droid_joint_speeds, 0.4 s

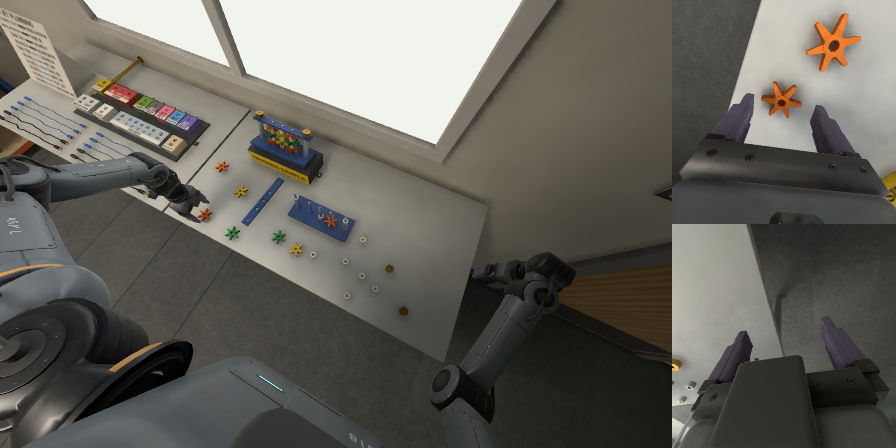R joints 19 5 15 81 -2 -100 -15, 525 -384 101, 0 0 -100, 0 -100 0, 94. L joints 71 79 -124 70 -38 12 15, 289 672 43, 0 -1 -100, 96 29 0, 75. Torso joints 542. Base. Head 28 69. Camera 209 26 849, 32 17 -93, 46 -89 0

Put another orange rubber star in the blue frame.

[0.00, 0.00, 0.00, 0.00, 0.00, 0.00, 0.00, 0.00, -0.01, -0.01, 0.00, -0.01, 0.01, 0.01, 0.01, 0.20, 0.000, 0.000, 0.000, 0.000, 0.00, 0.00]
